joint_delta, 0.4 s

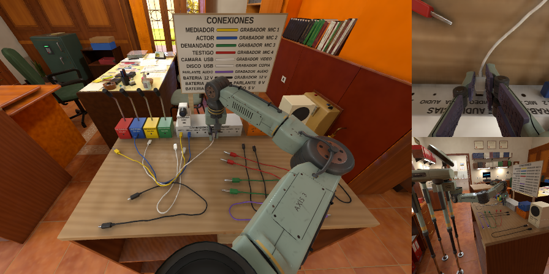R joints 54 96 -80 97 93 -93 41, 776 -37 48, 14 1 -99, -5 100 1, 16. Torso joints 618. Base. Head 0 41. Camera 240 0 505, 75 0 -66, 0 -100 0

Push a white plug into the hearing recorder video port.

R492512491485510498488494 T499
